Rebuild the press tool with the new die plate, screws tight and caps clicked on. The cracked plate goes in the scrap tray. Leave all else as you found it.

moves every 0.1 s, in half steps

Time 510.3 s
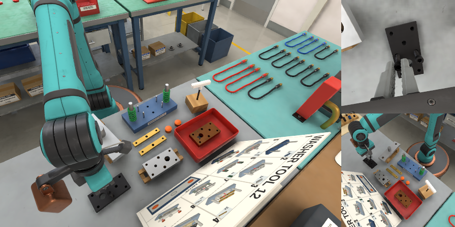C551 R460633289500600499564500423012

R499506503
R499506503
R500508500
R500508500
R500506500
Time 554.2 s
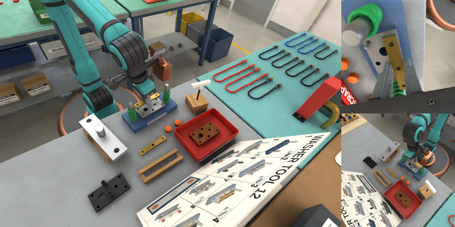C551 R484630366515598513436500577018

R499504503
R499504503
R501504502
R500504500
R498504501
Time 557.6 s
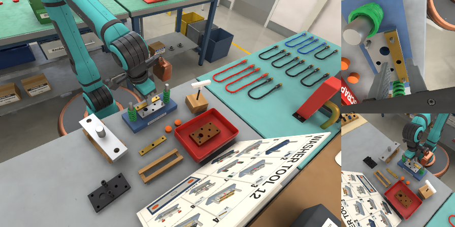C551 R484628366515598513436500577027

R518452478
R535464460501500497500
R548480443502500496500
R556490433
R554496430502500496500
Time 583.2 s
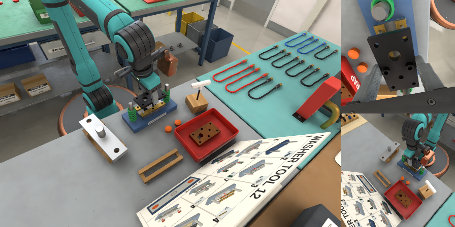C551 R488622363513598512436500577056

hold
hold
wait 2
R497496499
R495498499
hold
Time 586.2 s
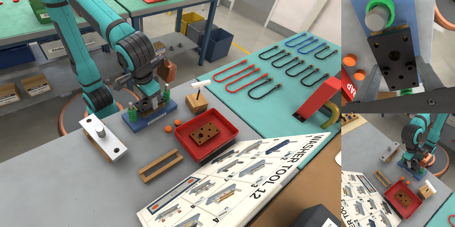C551 R487628363513598512436500577056

R498500501
R498500501
R498500501
R498500501
R498500501
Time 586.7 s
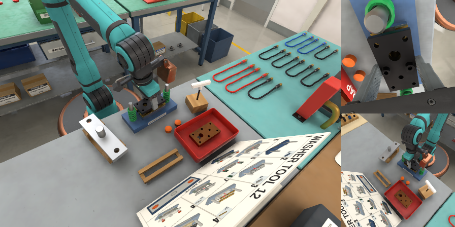C551 R487629363513598512436500577056

R498500501
R498500501
R498500501
R498502501
R499502503
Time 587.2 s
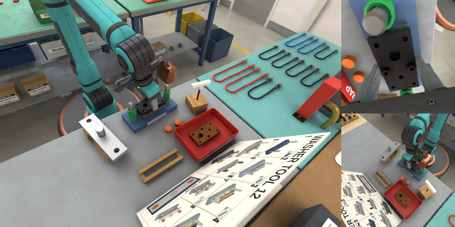C551 R487630363513598512436500577056

R499502503
R499500503
R498500501
R498500501
R498502501
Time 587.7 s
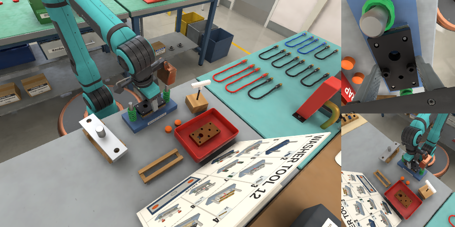C551 R487631363513598512436500577056

R498502501
R498502501
R498504501
R498496501500500500500
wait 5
R498496501500500500515
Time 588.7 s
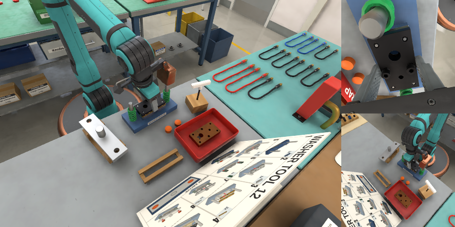C551 R487632363514598511436500577056

R498498501500500500510
hold
hold
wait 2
R501494502
R501488502
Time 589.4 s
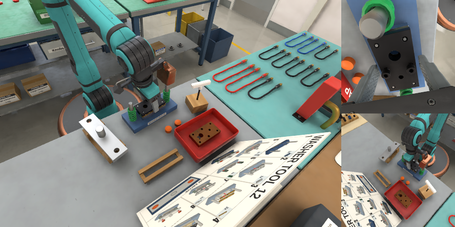C551 R487632363514598511436500577066

R501480502
R498474501
R498468501
R500466500498500501460
R506470494492500509460
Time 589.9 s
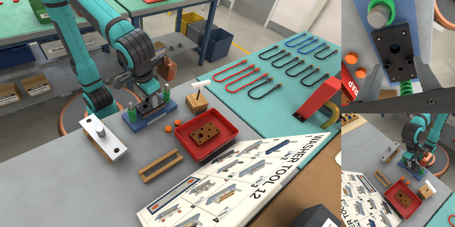C551 R487626363514598511436500577043

R510478490485500518472
R513490486482500522500
R512496484484500521500
R509502488489500513500
R506506490
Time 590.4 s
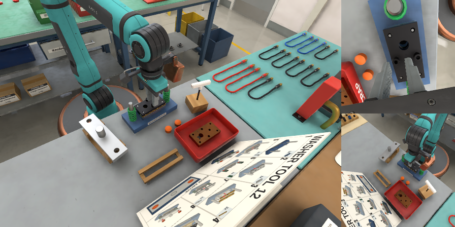C551 R490624360501600501436500577024

hold
hold
R498500501
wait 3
R498498501500500500503
R498502501
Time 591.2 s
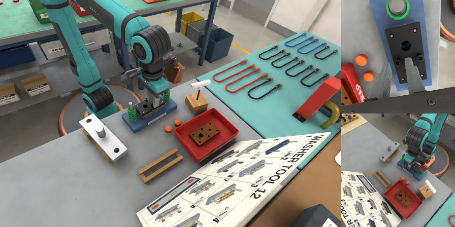C551 R490625360501600500436500577025

R498508501500500500497
R498512501
R498512501
R499512503
hold
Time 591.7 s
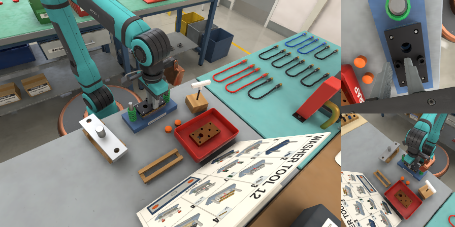C551 R490627359500600500436500577022

hold
hold
hold
R498498501500500500496
hold
R498498501500500500496
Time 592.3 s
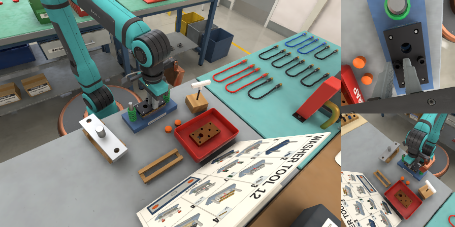C551 R490628360500600500436500577018

hold
R498498501500500500496
hold
R498498501500500500497
hold
R498498501500500500497
R498498501500500500497
R498498501500500500497
R498498501500500500497
R498498501500500500497
R498498501500500500497
R498498501500500500497
hold
R498498501500500500497
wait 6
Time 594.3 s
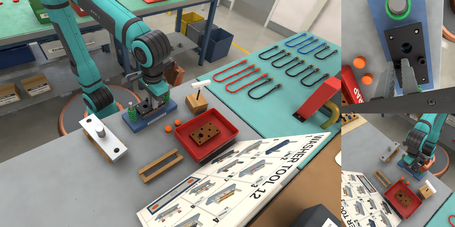C551 R490628360500600501436500577013

R498498501498508501500
R498498501498520501500
R498498501500532500500
R498498501500538500500
R498498501500540500497
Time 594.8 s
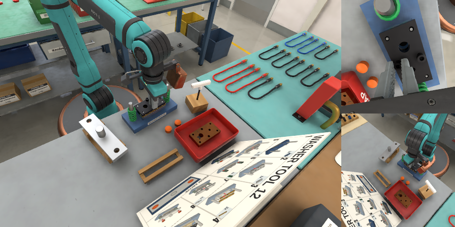C551 R490628360500600500450500587013

R498498501500540500500
R498498501499540498500
R498498501499540498500
R498498501500540500500
R497498502500540500500
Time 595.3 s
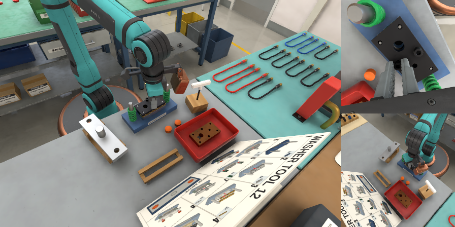C551 R490628359500600500477500597013

R498498501500540500500
R498498501500538500500
R499498503500538500500
R499498503500540500500
R499498503500540500500
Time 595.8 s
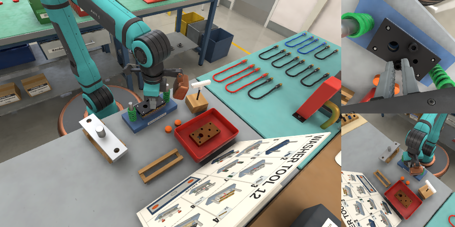C551 R490628359500600500506500600012

R498498501500540500500
R498498501500540500497
R498498501500540500500
R498498501500532500500
R498498501500520500500
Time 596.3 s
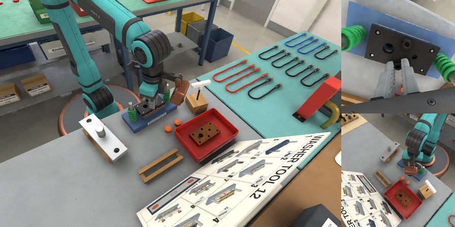C551 R490628359500600500532500595012

hold
hold
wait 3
R498498501500516500500
R498498501500546500500
R498498501500576500500
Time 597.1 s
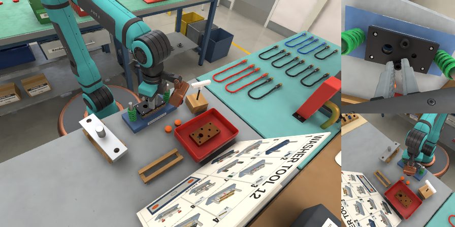C551 R490628359500600500542500591012

R498498501500592500500
R498498501500598500500
R498498501500598500500
R497498502500598500500
R497498502500598500500
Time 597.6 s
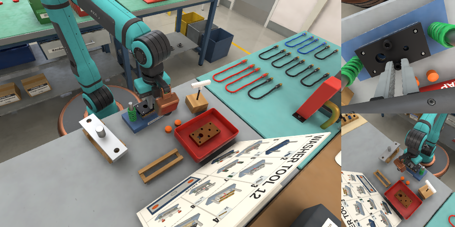C551 R490628359500600500590500544012

R497498502500598500500
R498498501498596501500
R498498501498596501500
R498498501500596500500
R498498501500598500500
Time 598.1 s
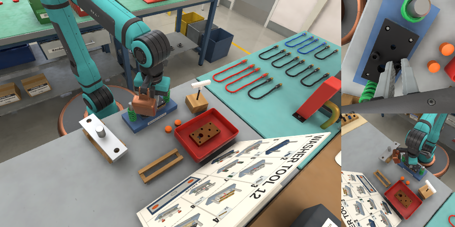C551 R490629359500600499597500475012

R498498501500598500497
R498498501500598500500
R499498503500598500500
R499498503500596500500
R499498503500596500500
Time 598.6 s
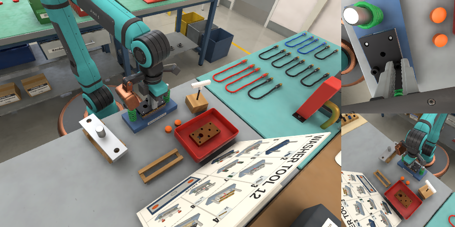C551 R490629359500600499557499418012

R499498503500596500500
R498498501500598500500
R498498501500598500500
R498498501502580499500
R498498501502550499500
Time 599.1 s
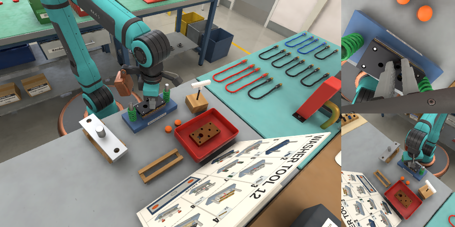C551 R490629359499600499492499400012

hold
R498498501500506500500
hold
hold
R498498501500500500509
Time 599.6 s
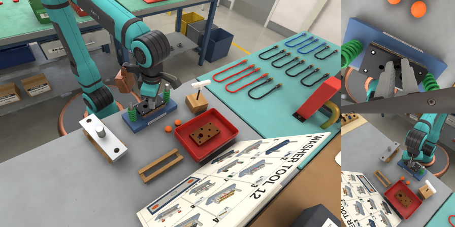C551 R490629359500600500482500402012

hold
hold
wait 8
R498498501500486500500
R499498503500462500500
R499498503500438500500
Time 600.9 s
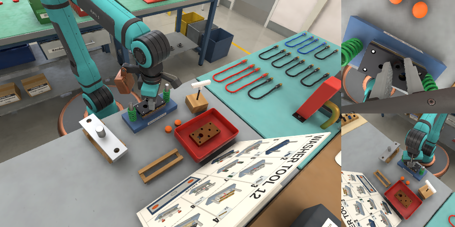C551 R490629359500600500489500401021

R501498502500424500500
R500498500500420500500
R500498500500420500500
R498498501500420500500
R498498501499420498500
